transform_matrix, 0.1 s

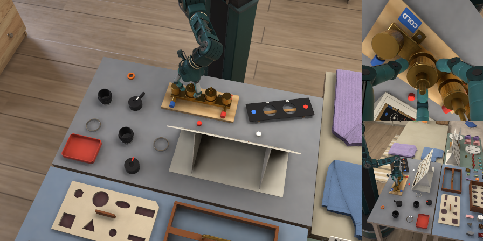R 247 202 78, 0 0 -100, -76 65 0, 49, tips 0 -33 153, 28 16 153, -29 17 153. Base. Camera 807 928 1321, -30 -43 -85, -79 61 -3
matrix: -0.647 -0.763 -0.002 0.247 -0.763 0.647 -0.004 0.202 0.004 -0.001 -1.000 0.078; gripper: 0.049; thumb: 0.000 -0.033 0.153; index: 0.028 0.016 0.153; middle: -0.029 0.017 0.153
base: 0.000 0.000 0.000

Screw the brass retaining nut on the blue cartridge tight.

matrix: -0.365 -0.931 -0.001 0.246 -0.931 0.365 0.000 0.202 0.000 0.001 -1.000 0.078; gripper: 0.050; index: 0.028 0.016 0.152
